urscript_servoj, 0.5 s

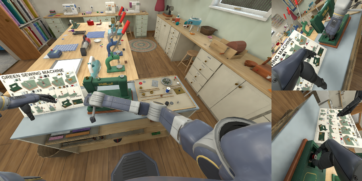R joints -15 51 -59 70 20 -60 -7, 504 201 64, 43 -13 -89, 30 95 0, 6, tips 15 32 125, 16 62 126, 7 44 68, -10 42 60, -22 40 54. L joints 79 61 -53 85 81 -93 -45, 448 436 174, 0 0 -100, -79 62 0, 96, tips 15 12 123, 21 -106 124, 4 -106 125, -13 -107 122, -28 -104 102. Torso joints 647. Base. Head -11 50. Camera 109 -13 625, 63 -13 -76, -20 -98 0
servoj([-0.2663, 0.8958, -1.0328, 1.2262, 0.3462, -1.0557, -0.1244]) # right
rq_move(239) # right
set_thumb([0.015, 0.032, 0.125]) # right
set_index([0.016, 0.062, 0.126]) # right
set_middle([0.007, 0.044, 0.068]) # right
set_ring([-0.010, 0.042, 0.060]) # right
set_little([-0.022, 0.040, 0.054]) # right
servoj([1.3869, 1.0560, -0.9238, 1.4750, 1.4114, -1.6277, -0.7827]) # left
rq_move(0) # left
set_thumb([0.015, 0.012, 0.123]) # left
set_index([0.021, -0.106, 0.124]) # left
set_middle([0.004, -0.106, 0.125]) # left
set_ring([-0.013, -0.107, 0.122]) # left
set_little([-0.028, -0.104, 0.102]) # left
set_torso([0.647])
set_base([0.000, 0.000, 0.0000])
set_head([-0.1998, 0.8687])

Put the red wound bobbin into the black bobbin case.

servoj([-0.2613, 0.8843, -1.0368, 1.2252, 0.3389, -1.0455, -0.1245]) # right
rq_move(255) # right
set_thumb([0.016, 0.037, 0.124]) # right
set_index([0.016, 0.057, 0.125]) # right
set_middle([0.007, 0.044, 0.067]) # right
set_ring([-0.011, 0.042, 0.060]) # right
set_little([-0.021, 0.040, 0.054]) # right
set_base([0.000, 0.000, 0.0001])
